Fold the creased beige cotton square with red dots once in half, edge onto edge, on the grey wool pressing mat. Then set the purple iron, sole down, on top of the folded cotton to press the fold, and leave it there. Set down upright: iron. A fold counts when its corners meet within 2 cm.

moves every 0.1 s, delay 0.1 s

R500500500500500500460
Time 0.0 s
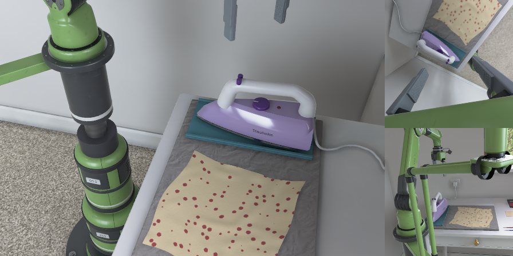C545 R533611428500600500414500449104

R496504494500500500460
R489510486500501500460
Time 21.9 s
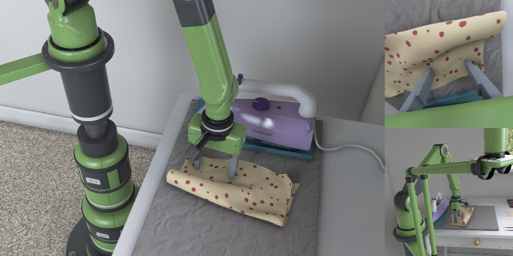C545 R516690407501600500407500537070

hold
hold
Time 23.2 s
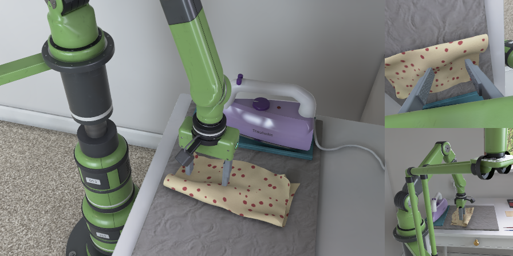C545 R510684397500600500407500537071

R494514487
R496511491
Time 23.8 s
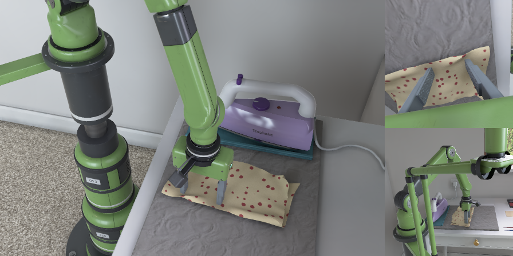C545 R508689390500600500407500537071

R504469504500495500500
R506469507500491500500
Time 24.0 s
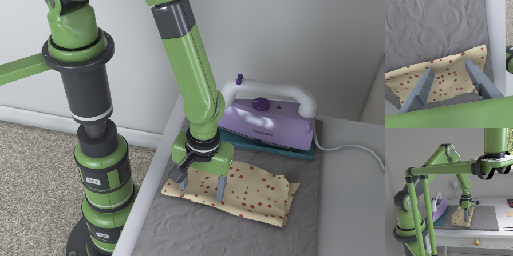C545 R508683390500600500407500536071

R507472508500486500500
R508474509500482500500
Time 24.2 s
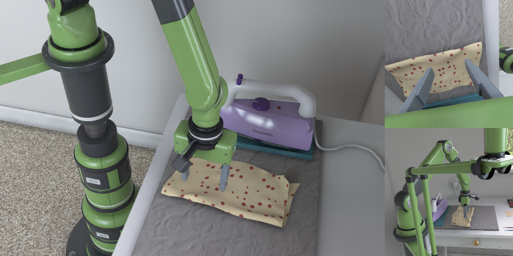C545 R510677392500600499404500528071

R509476510500482500500
R508479510501484500500
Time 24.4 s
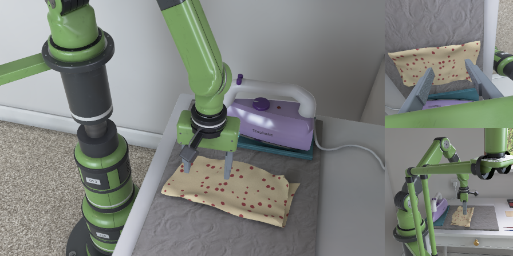C545 R511673393500600499402500518071

R505487506501490501500
hold
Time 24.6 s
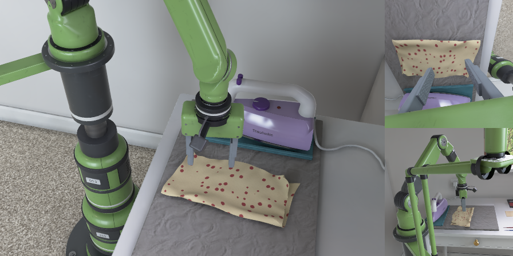C545 R513667396500600500400500504071

hold
hold
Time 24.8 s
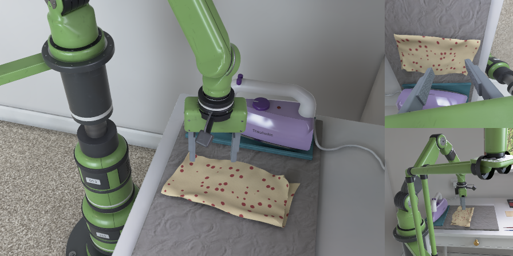C545 R513667396499600500400499502071

hold
R501496502500496499497
R502491504500491499500
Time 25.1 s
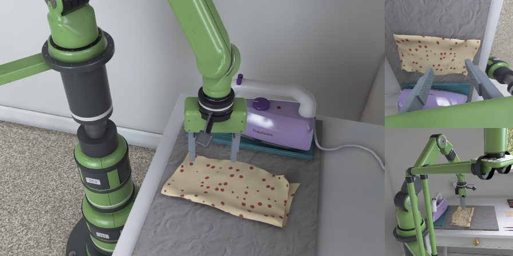C545 R513667396499600500400499502071

R504487506500486500500
R504485506500483500500
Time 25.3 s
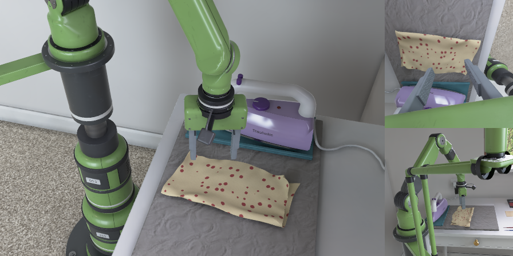C545 R514665397500600500400500496068

R505482508500482500500
R506481509500482500500
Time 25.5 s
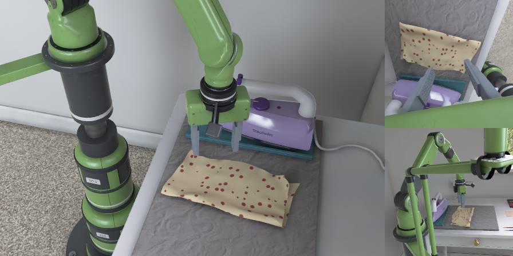C545 R515661399500600500402500481068

R507481510500482500500
R507483511500482500500
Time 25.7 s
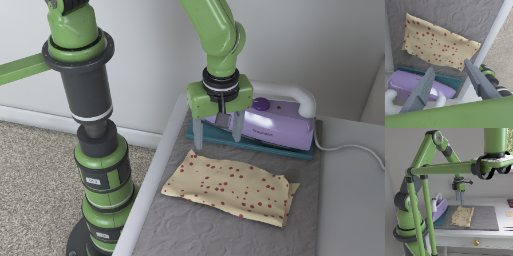C545 R516657401500600500405500468068

R508485512500482500500
R508486513500481500500
